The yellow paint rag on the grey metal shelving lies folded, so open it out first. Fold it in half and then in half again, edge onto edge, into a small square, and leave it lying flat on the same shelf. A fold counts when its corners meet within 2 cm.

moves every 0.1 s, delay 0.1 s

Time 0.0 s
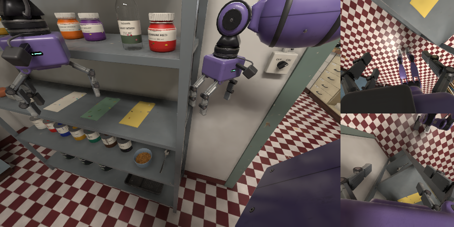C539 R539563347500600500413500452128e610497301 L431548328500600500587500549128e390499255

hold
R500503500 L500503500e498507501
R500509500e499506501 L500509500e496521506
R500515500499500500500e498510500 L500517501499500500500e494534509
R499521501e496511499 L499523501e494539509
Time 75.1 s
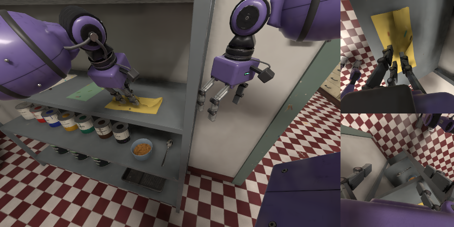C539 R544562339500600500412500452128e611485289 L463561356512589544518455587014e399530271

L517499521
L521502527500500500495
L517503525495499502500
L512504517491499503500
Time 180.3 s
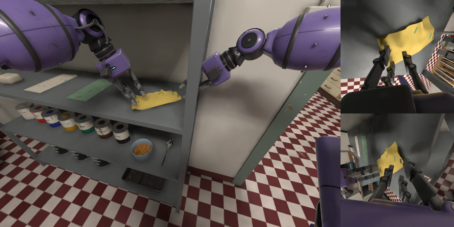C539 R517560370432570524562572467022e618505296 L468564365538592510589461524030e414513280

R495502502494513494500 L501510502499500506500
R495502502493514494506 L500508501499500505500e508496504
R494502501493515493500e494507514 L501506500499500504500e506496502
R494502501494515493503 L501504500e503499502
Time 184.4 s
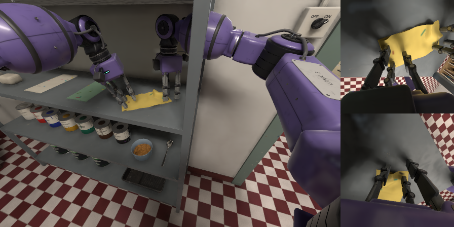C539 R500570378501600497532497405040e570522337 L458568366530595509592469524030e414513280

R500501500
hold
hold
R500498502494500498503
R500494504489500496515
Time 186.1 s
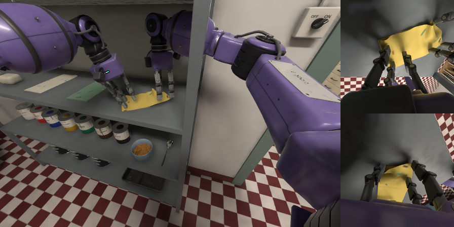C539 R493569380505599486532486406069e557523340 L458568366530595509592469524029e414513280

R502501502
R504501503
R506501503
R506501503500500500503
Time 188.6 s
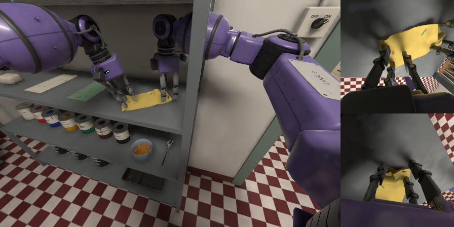C539 R497570379500600500532500405054e570522337 L458568366530595509592469524029e414513280

R500499498502498500500
R499500498501498500490
R499500499500498500500
hold
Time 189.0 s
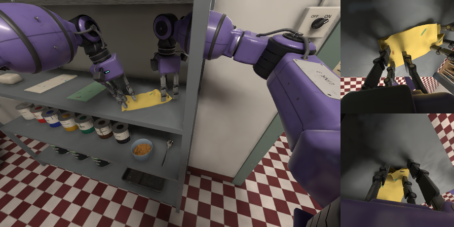C539 R498570378499600503535503406044e571521336 L458568366530595509592469524029e414513280

hold
R500501501497500499500
R500502501494500498500
hold
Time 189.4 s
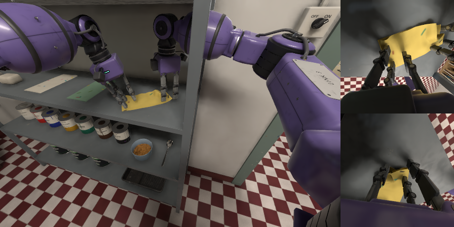C539 R498570379500600500535500406044e569522337 L458568366530595509592469524030e414513280

R499502501499500499515
R500502501
R500502502500502500522
R500503503500504500500
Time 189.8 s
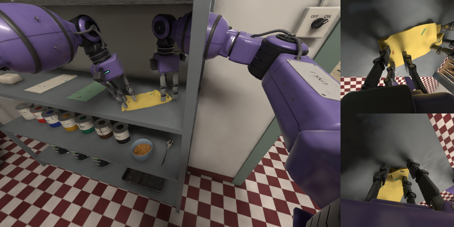C539 R497570379501600497535497406045e568522337 L458568366530595509592469524030e414513280

R500503504500504500524
R500502504500505500500
R501502503500506500506
R501502503500506500500
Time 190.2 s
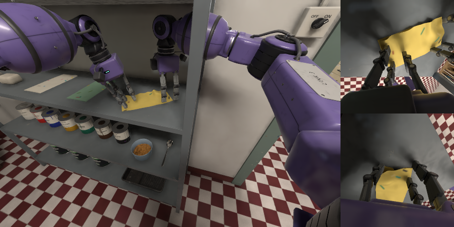C539 R497570380500600498528498404075e568522338 L458568366530595509592469524030e414513280

R501502504500505500500
R501502504500505500500
R501502503500504500500
R501502501500503500500
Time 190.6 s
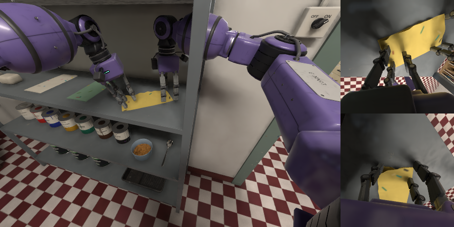C539 R498571382500600498520498402079e568523338 L458568366530595509592469524029e414513280

hold
R500502500
hold
hold
R500502502499501499506
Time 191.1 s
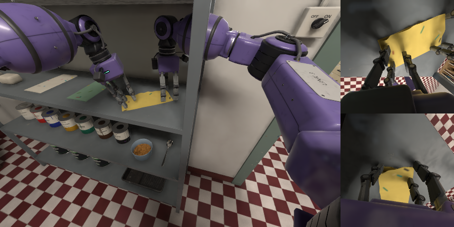C539 R498571382500600499519499402079e568523338 L458568366530595509592469524030e414513280

R500503502
R500503501500501500500
hold
R501501501
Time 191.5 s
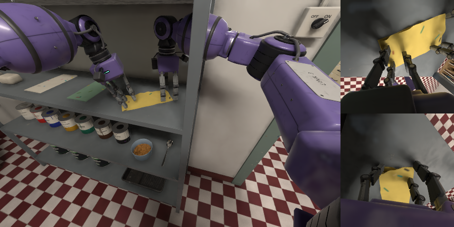C539 R498571382500600499517499401082e568523338 L458568366530595509592469524030e414513280

R500498501499500500496
R503496502
R507495504500500500490
R511495505500500500493
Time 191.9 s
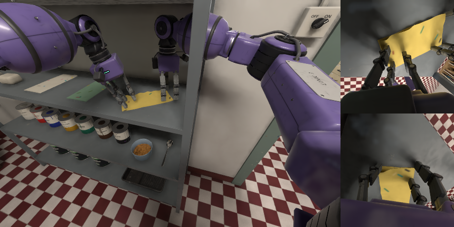C539 R499570383500600498517498401078e568522337 L458568366530595508592469524029e414513280

R513496504
R509498502
hold
hold
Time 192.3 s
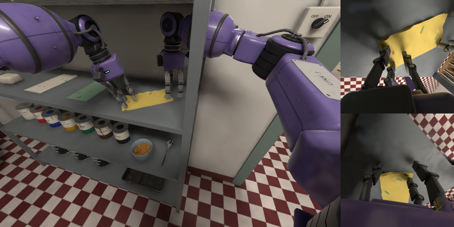C539 R503569384500600498517498401076e571522337 L458568366530595509592469524030e414513280

hold
hold
hold
Le500507501
Le498514503
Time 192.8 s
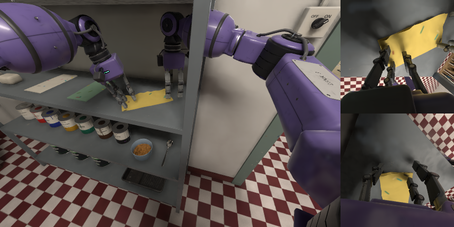C539 R503569384500600498517498401076e571522337 L458568366530595509592469524030e414513280

Le497520502
Le498520503
Re500497501 Le499516502
hold
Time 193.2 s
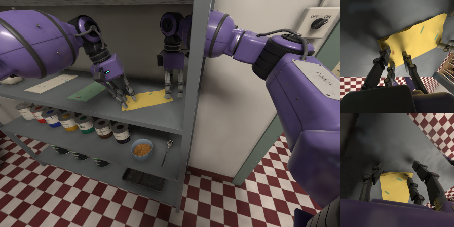C539 R503569384500600498517498401076e571521337 L458568366530595508592469524030e413521281

hold
hold
hold
R502498496504496502493
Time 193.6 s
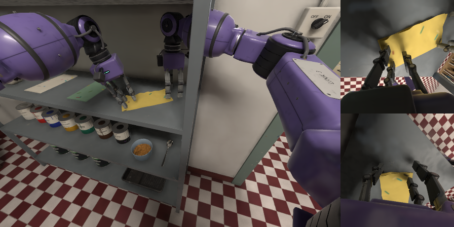C539 R503569384500600498517498401076e571521337 L458568366530595509592469524030e413521281

R505496491509492505485 L501501501500500500508
R507494487511490507500 L505496502500499500500
R506494487511490507478 L509491504501498500515
R506494488510489507500 L515491508502497499500
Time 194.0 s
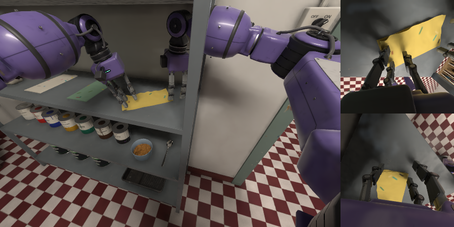C539 R505567379491599513530515406065e584519331 L460566367530595509591469526043e415520282

R506494489509489507483 L520495510502497499508
R508495491509489508500 L522499511501497501500
R509496492509488508494 L522501511500496504505
R510496493508488508500 L521503510499496507500
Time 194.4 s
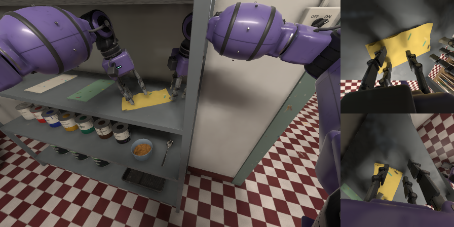C539 R509564375476594525543533416043e598516322 L469566371527595512591470530056e422519286

R509496493508488508495 L519503508499497508500
R509495493509488508500 L511502505499498506500
R509495493509488508494 L503501501
R509495494508488508500
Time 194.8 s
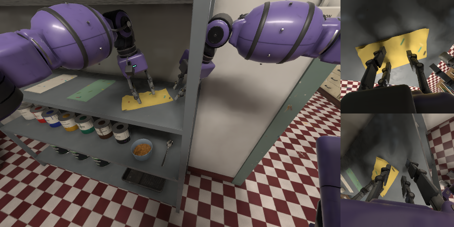C539 R513563372461586531552549430032e609511309 L474566373519598511592478533056e431517289

R508496495508488507494
R508497496508488507500
R508497496508488507496
R508496497508489507500
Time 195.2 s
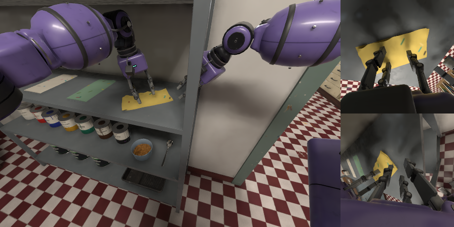C539 R516561370446577533557563448022e616505298 L474567373519598511592478533056e431517289

R506496497507490506500 L500500500
R503498499
hold
R500501501500500500500
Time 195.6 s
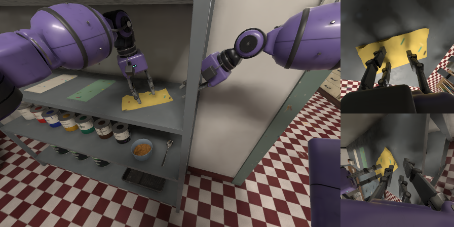C539 R518560369439572533558569457022e618504294 L474567373519598511592478533056e431517289

hold
hold
L501503501497500504500
R500500500 L502505502495500509500
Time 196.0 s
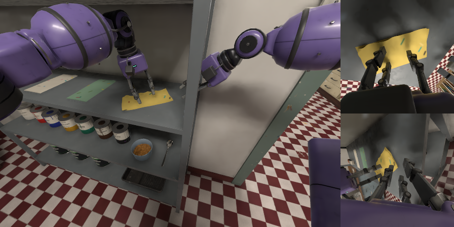C539 R518560369439572533558569457022e619504294 L474567374517598509592481534056e433517290

L503506502495500511500
R501500500 L502505502495500510500
L501506501496500508500
L501506500497500506500
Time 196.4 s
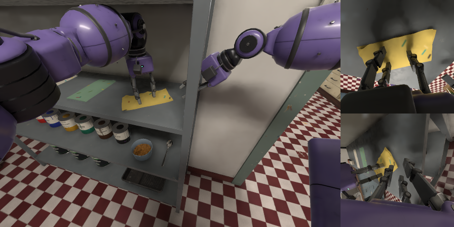C539 R518560369439572533558569457022e619503294 L475570374503600502594496534056e447517293

L500504500498500504500
L501503500
hold
hold
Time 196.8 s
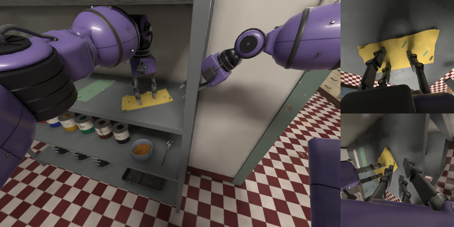C539 R518560369439572533558569457022e619503294 L475570374499600500594501534056e451517294

L500502501500500500490
L500502501500500500490
L500502500500500499490
hold
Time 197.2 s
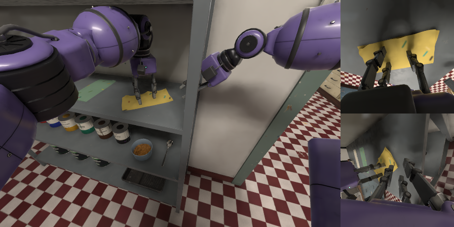C539 R518560369439572533558569457022e618503294 L475570374499600500594500535046e451517294

L500502500500500500490
L500502501500500500490
L501502500500500499490
L501502500500500499490
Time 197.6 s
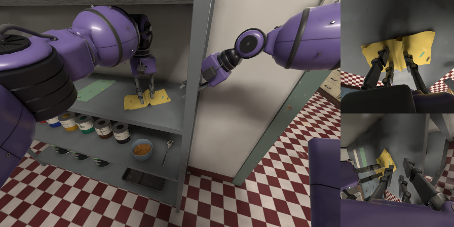C539 R518560369439572533558569457022e618504294 L475570374499600501594500535030e451517294

L500502500500500500493
L500502501500500500490
hold
L501502499499500499494
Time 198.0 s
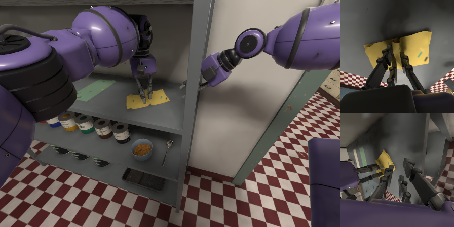C539 R518560369439572533558569457022e618504294 L475570374499600501594500535016e451517294

L500502500
L500502501500500500496
hold
L500502499
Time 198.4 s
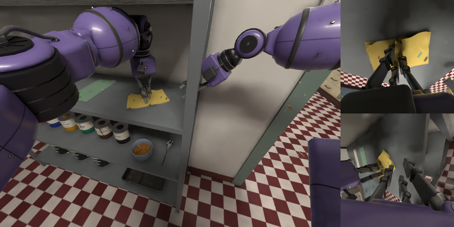C539 R518560369439572533558569457022e619504294 L475570374500600500594500535006e451517294

L500502500
hold
L500502500
hold
